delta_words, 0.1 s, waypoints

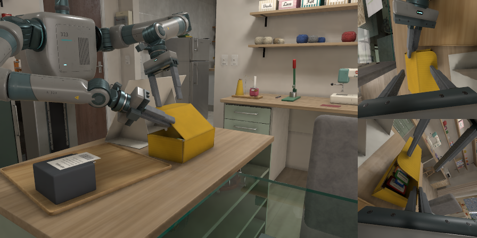R -30 209 930, 81 43 40, 57 -72 -39, 7. L -37 147 1010, 22 92 -33, -80 37 48, 86. Base. Camera 345, 0 21 98, 100 0 0

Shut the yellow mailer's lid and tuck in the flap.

R left 1 up 1 away 2 tipright 1 close 1 L right 10 down 25 near 5 tipnear 1 tipleft 1 close 1 B500500500
